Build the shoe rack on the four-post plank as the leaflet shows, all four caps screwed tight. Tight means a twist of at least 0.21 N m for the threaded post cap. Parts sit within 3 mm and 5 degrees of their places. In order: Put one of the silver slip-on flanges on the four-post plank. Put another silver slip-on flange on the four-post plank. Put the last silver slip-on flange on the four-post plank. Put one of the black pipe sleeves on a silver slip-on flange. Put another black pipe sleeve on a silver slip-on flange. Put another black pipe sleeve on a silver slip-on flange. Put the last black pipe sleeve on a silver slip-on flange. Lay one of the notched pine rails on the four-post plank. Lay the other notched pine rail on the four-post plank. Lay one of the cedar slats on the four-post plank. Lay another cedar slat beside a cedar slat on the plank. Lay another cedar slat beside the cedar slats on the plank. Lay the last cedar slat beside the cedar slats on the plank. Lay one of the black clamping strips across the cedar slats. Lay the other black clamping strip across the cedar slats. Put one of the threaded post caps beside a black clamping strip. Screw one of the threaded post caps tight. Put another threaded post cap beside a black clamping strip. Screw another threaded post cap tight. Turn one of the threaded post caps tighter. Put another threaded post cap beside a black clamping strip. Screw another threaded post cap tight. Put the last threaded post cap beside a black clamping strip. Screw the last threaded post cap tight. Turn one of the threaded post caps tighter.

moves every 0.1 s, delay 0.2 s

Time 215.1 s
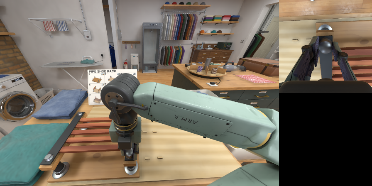C532 R487590292500600500401500512030e570548262

R499500500500557500500e500501503
R499500500500557500500e499498499
R499500500500554500500e499496496
R499500500500533500500e499497497
R499500500499512500500
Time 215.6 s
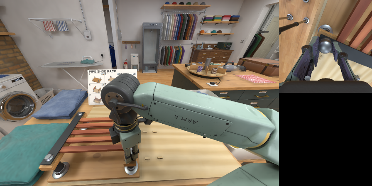C532 R487590292500600500465500594030e570548262

hold
hold
R499500500500499500524
hold
hold
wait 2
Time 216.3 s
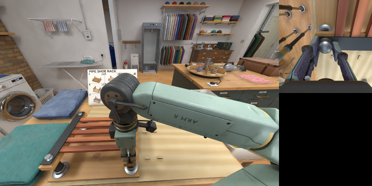C532 R487590292501600500495500600030e570546261

hold
hold
hold
hold
hold
R501494500e501503504
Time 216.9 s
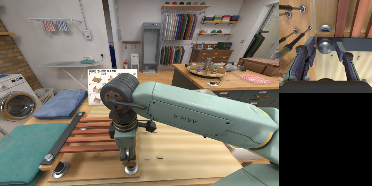C532 R487590292501600500494500600051e570546261

R501483501e500503508
R510478509500494500500e501501499
R526478520500484500500e504502487
R540488529499477500500e510514487
R546502532500474500500e511517482
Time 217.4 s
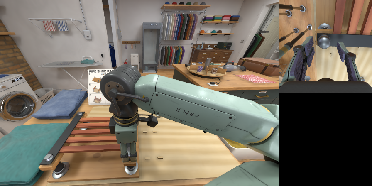C532 R489584293500600500491500600054e570547262

R548512533500472500500e509510473
R548514532501472499500e506506476
R548515533501472499500e502500480
R548514534501473499500e502503489
R550514534501472499500e502504494
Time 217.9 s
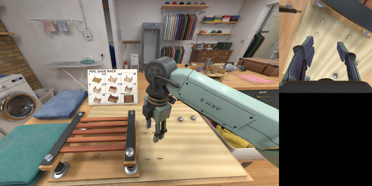C532 R513585310499600499445501583054e575554252

R550515533501471500500e502504498
R550515533502472499500e502505502
R550515533502472499500e503511509
R548515533501472499500e500504511
R549515534501472499500e499504515
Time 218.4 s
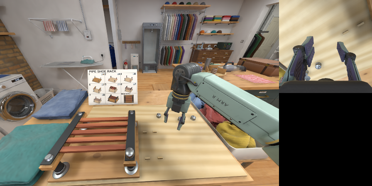C532 R540593328499600499411500545054e576556250

R551515535501472499500
R548516535501472499500e499509523
R547516534501472499500e496503524
R549516534502472498500e495505528
R544515531502474499500
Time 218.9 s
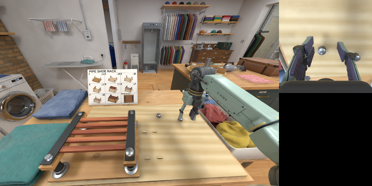C532 R566601346499600499400498494054e576561260

R537512528501478499500
R527512521501484498500
R515512513501490498500
R508511507
hold
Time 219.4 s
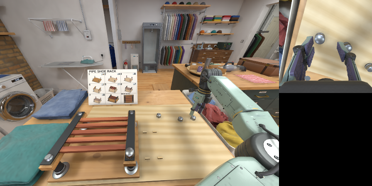C532 R588608361499600499412499453054e573565275

hold
hold
hold
R500508500500499500500
R500516500
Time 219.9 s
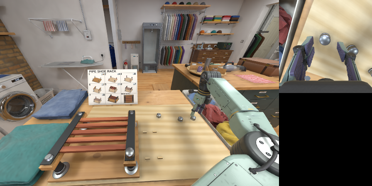C532 R590611363500600500414500449054e572566276

R501520500
R501520500
R500515500
R500510500
hold
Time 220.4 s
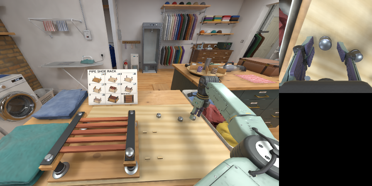C532 R590618363500600500414500448054e573570276

hold
hold
R499500500500500500460
R499500500500500500460
R500500500500500500460
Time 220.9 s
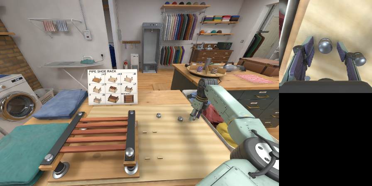C532 R590621363500600500414500448054e574571275

R500500500500500500460
R500500500500500500461
hold
hold
hold
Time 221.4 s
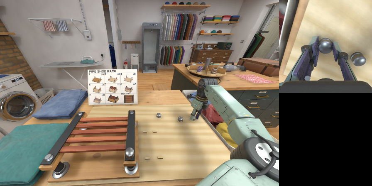C532 R590621363500600500414500448031e574571275

R497495500500498500500
R493486499500493500500
R481480496500483500500
R464477492500468500500
R452479491500458500500
